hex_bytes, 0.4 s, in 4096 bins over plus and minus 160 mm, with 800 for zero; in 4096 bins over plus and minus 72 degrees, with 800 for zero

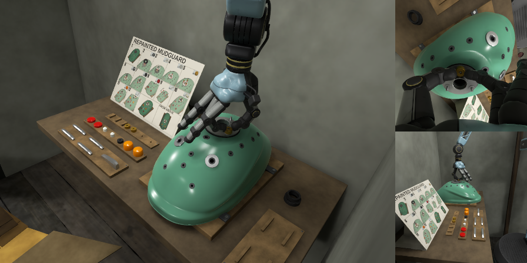R 113 417 621, 0 100 0, -95 0 -31, 15, tips 0 -21 158, 30 121 159, 0 17 160, -30 122 159. Base. Camera 626, 4 57 82, 100 -7 0

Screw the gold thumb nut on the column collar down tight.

7F77F67FC8027FAD0AFFF8008008008007F18118008008008007D4825800800800
